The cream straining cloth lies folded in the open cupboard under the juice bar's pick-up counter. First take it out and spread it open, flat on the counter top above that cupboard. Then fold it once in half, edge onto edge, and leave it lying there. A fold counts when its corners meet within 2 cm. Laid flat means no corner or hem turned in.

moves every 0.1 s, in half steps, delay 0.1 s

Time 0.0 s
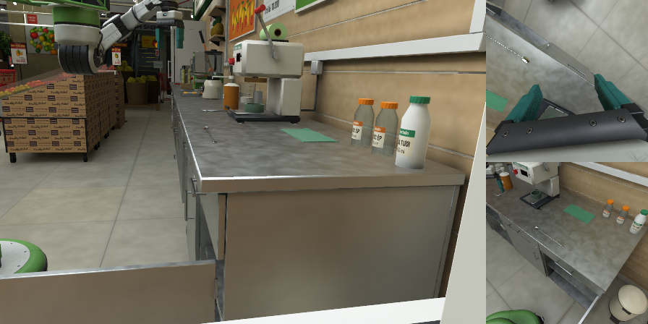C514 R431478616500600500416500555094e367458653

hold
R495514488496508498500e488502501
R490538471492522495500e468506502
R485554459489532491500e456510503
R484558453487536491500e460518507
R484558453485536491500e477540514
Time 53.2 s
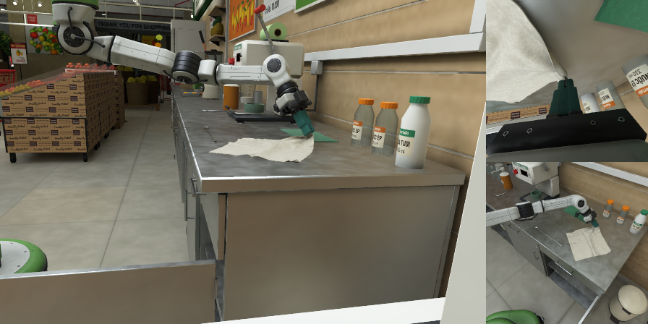C514 R557544516546578457576491565002e454498573

R510524501496492498500
hold
hold
hold
R500498500500500500510
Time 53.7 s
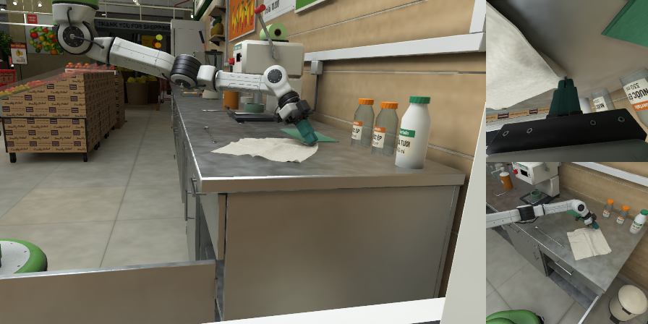C514 R559548516549576458572492569002e454500572

R500498500500500500512
R500496500
R502496502500500500514
R509494513500500496500
R516490525500500494511
R505468544500498498500
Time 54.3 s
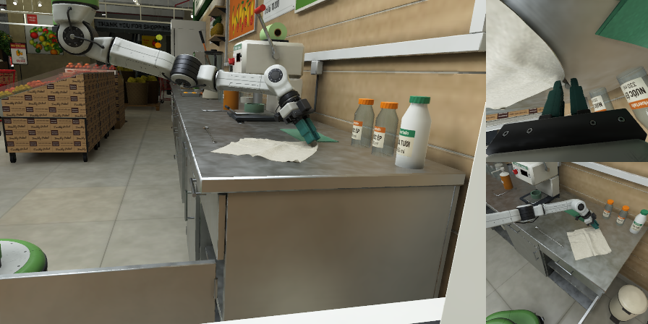C514 R561547518550575457572490569025e454499572

R486442551500498504507e495480569
R459428543503496508500e493472589
R435430521503494512500
R418436502505492514500
R411442495507490514504
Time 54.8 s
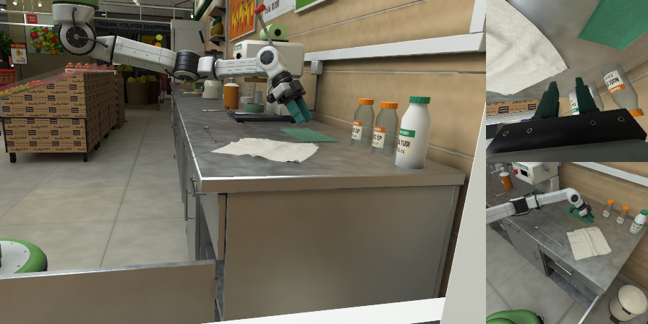C514 R549530526547579461569494572032e452494592

R409444487507488516500
R409444487505488516500
R409444487507488516500
R409444487507488516504e498450520
R409442485507488516500
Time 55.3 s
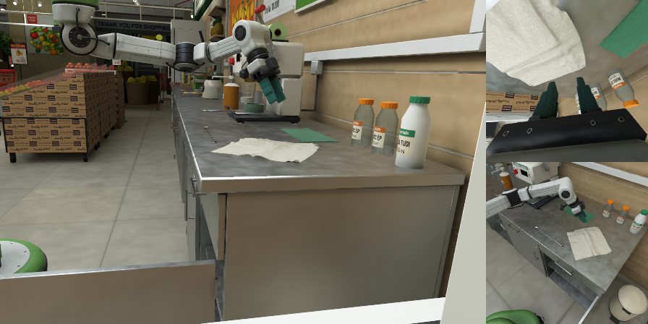C514 R526516523541586471562497579040e450484601

R409442487505488516500
R409444487505488516500
R409442487507488516504
R409442485507488516500e502450494
R415446484507490514500e503450488
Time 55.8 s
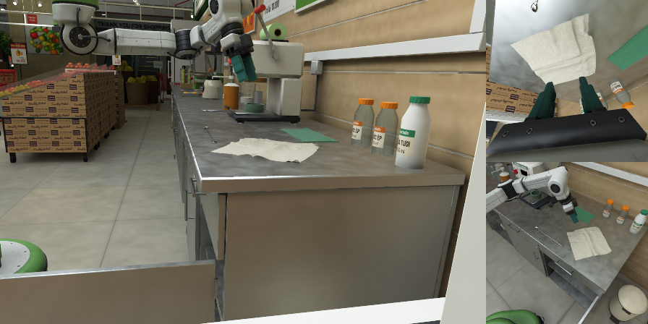C514 R503501520533592480553499585044e449472603

R445464490505494510500e501470492
R478486496e502490494
R496498498e500496498
hold
hold
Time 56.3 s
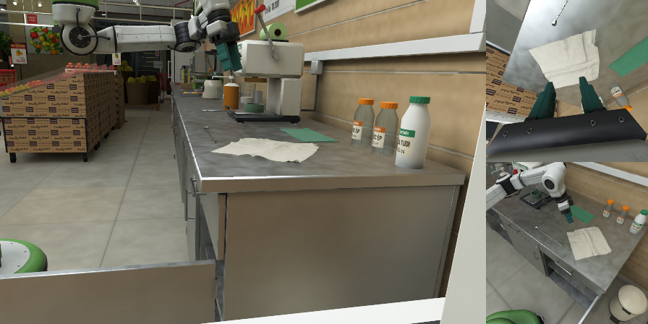C514 R496497519530594483550500586044e449468602

hold
R506514504502514502500
R515530507506530502503
R519538511508536503500
R519536511510536503500
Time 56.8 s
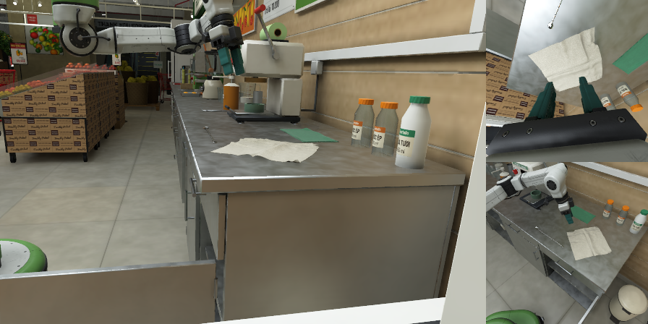C514 R498502520525595482564498577044e450471602

R519536511510536501500
R519536511508538501504
R519536513508538501500
R519536513508536503500
R519534511510536503500e503508492
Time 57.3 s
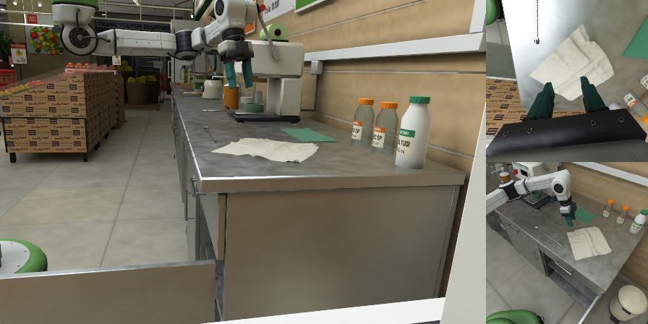C514 R503511524517597482586494551048e450476601

R519536511510538501500e503504492
R517536511508538501500
R517536513508536501503
R519534511508536501500
R519534513510536501505
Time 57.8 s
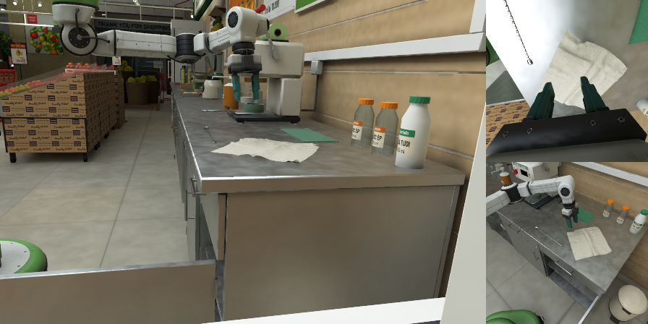C514 R508521526510598486598493520051e451479598

R519536513510536503500
R519534513510536501500
R521536512508538501500
R519536513508538501500
R519536511508536503500
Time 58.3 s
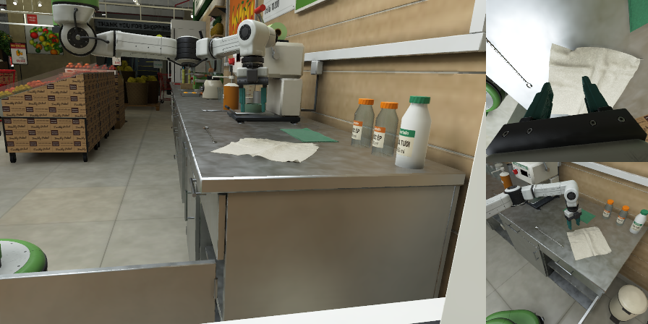C514 R513530530504600491599495486053e453482592

R519534513510536501503
R521534514510536501500e506500475
R519536513508536501500e506502475
R517542511508532501500e504508478
R513550507506524502500
